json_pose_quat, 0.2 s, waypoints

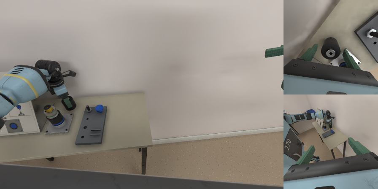R 365 -285 434, 24 88 -41, 97 -24 4, 110. L 547 449 57, -1 1 -100, -77 -64 0, 83. Base. Head 4 46. Camera 95 6 601, 69 5 -72, 7 -100 0
{"right": {"position": [0.365, -0.285, 0.434], "rotation": [0.322, -0.656, -0.524, -0.438], "gripper": 0.110}, "left": {"position": [0.547, 0.449, 0.057], "rotation": [0.003, -0.904, 0.427, 0.006], "gripper": 0.083}, "base": [0.000, 0.000, 0.000], "head": [0.070, 0.802]}

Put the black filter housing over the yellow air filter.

{"right": {"rotation": [0.323, -0.657, -0.521, -0.438]}, "left": {"rotation": [0.000, -0.905, 0.426, 0.003], "gripper": 0.048}}
